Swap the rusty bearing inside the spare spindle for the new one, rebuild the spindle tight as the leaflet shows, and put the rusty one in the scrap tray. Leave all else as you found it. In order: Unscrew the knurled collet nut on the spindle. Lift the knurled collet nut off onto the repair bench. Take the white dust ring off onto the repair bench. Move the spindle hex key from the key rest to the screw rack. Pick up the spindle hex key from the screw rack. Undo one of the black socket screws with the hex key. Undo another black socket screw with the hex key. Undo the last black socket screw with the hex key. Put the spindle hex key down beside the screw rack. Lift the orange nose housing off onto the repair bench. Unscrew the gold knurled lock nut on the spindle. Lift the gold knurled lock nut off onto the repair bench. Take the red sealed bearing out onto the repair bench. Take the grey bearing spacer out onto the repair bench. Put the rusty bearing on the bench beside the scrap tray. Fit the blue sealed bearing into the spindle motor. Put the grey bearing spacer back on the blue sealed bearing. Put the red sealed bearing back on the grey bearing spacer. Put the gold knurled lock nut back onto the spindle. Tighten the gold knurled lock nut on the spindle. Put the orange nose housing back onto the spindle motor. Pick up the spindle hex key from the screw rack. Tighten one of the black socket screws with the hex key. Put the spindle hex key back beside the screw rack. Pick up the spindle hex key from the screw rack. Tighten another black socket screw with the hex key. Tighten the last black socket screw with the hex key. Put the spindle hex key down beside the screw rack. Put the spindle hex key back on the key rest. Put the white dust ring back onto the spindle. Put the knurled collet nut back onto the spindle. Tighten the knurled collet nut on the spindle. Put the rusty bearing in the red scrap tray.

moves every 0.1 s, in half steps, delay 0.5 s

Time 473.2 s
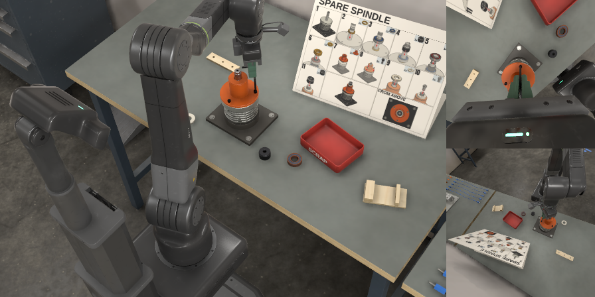C551 R497789542500600500517500401004e453696468

hold
R502506499
R502512499500502500500
R499510498500510500500
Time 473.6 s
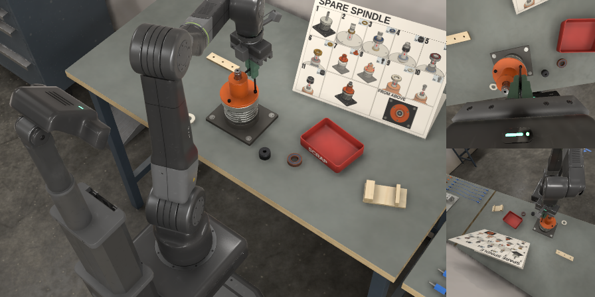C551 R497789542500600500570500429004e453696468

R499506498500524500500
R498506501498560501500
R498506501498594501500
R498506504500610500500
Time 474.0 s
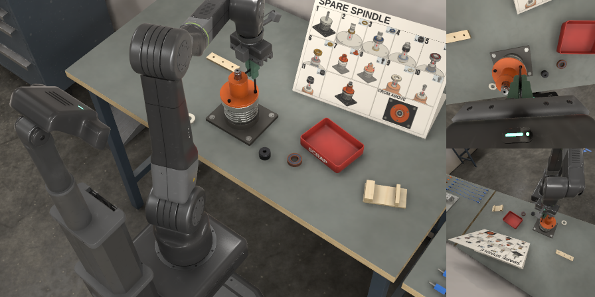C551 R497789542500600500571500429004e453696468

R500508503500614500500
R500506503500616500500
R503506503500616500500
R503508503500614500500
